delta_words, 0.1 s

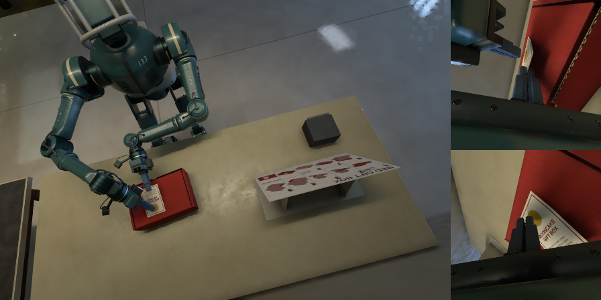R -374 847 104, 49 83 -29, -68 56 47, 2. L -397 855 183, 33 26 -91, -9 97 24, 0. Base. Camera 962, -9 93 37, 100 10 0

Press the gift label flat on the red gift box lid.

R right 1 down 17 tipaway 0 open 4 L right 0 tipaway 0 close 1
